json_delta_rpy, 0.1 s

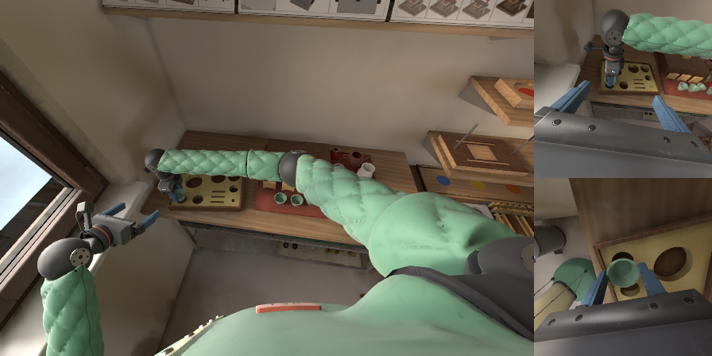R 728 250 82, 0 0 -100, 97 -25 0, 55. L 532 297 286, 78 -37 -50, -43 -90 0, 110. Base. Head -13 52. Camera 134 -12 865, 59 -14 -79, -22 -97 0

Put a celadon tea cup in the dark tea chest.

{"right": {"position": {"x": -0.2, "y": 0.4, "z": -2.6}, "grip": 0.47}}
